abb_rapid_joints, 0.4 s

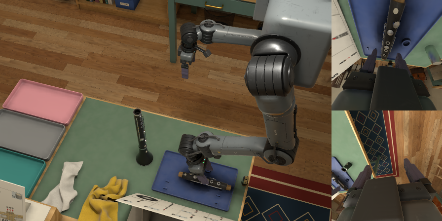R joints -7 0 1 97 -23 -90 23, 385 -219 209, 0 0 -100, 0 -100 0, 94. L joints -21 -1 -6 85 11 -86 -4, 182 208 81, -37 -1 -93, 1 -100 0, 54. Torso joints 744. Base. Camera 53 967 1592, 21 -55 -81, -95 -31 -4
T_ROB_R: MoveAbsJ [-7.0,-0.2,0.7,97.4,-23.4,-90.4,22.7], vmax, fine, tool0;
T_ROB_R: g_MoveTo 94.0;
T_ROB_L: MoveAbsJ [-20.6,-1.2,-6.5,84.7,11.2,-86.1,-4.4], vmax, fine, tool0;
T_ROB_L: g_MoveTo 54.1;
Set_torso [744.3];
Set_base [0.0,0.0,0.0];

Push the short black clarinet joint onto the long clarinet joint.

T_ROB_L: MoveAbsJ [-15.2,-2.9,-3.8,70.1,9.5,-76.9,-4.8], vmax, fine, tool0;
T_ROB_L: g_MoveTo 14.1;
